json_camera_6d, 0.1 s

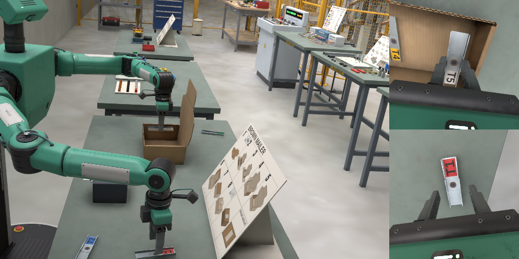R -106 309 1157, -9 93 36, 32 37 -87, 55. L -148 -14 1850, -9 93 36, -14 -37 92, 29. Base. Camera 760, 8 -93 -36
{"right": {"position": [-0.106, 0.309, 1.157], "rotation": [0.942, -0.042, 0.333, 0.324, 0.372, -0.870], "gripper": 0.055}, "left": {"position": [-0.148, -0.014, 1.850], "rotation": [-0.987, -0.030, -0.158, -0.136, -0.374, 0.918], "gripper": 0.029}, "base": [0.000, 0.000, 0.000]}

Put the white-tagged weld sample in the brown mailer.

{"right": {"position": [-0.106, 0.334, 1.167], "rotation": [0.948, -0.038, 0.317, 0.309, 0.367, -0.878], "gripper": 0.055}, "left": {"position": [-0.151, 0.025, 1.865], "rotation": [-0.987, -0.029, -0.158, -0.136, -0.373, 0.918], "gripper": 0.019}, "base": [0.000, 0.000, 0.000]}
